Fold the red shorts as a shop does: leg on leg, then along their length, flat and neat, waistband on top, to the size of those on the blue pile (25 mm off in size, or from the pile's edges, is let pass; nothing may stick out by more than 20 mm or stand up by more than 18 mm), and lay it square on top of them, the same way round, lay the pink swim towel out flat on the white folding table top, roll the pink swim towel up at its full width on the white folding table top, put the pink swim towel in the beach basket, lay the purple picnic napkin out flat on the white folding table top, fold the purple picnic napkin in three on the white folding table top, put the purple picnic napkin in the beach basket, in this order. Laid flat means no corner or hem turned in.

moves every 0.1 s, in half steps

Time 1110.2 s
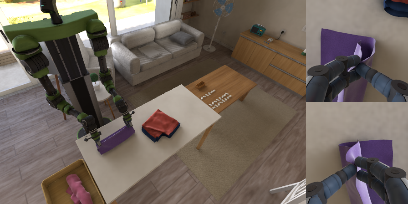C548 R407811411507599491442511581000t500490645i512505647m488505647e319752472 L464812458508599492570489430000t500507643i512496646m488501645e404751547

R482518516491500495500 L482518516493500491500
R484518518489500493500 L485518517493500491500
R484520518489500493500 L484520518493500491500
R485520517491500492500 L485520517491500492500
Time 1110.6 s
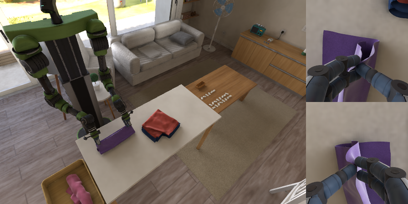C548 R405814414510598486443518580000t500490645i512505647m488505647e314751475 L462815460513598488569482430000t500507643i512496646m488501645e401751553

R484522515491500492500 L484522518491500492500
R485522517491500492500 L484520515491500492500
R487516513 L487514513
hold
